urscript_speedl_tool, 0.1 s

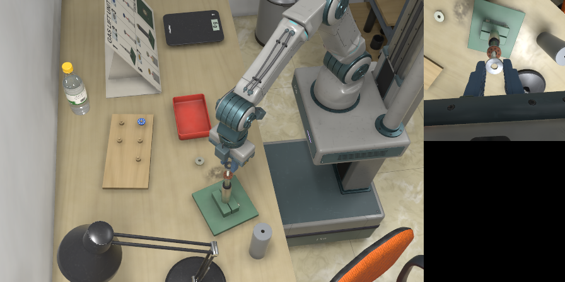R 69 1087 648, -1 100 0, 73 1 -68, 24. Camera 1341, 2 83 55, 100 -2 0

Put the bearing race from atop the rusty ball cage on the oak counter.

speedl(in_tool([0.025, -0.030, -0.020, 0.03, -0.14, 0.04]), a=5)
rq_move(255)
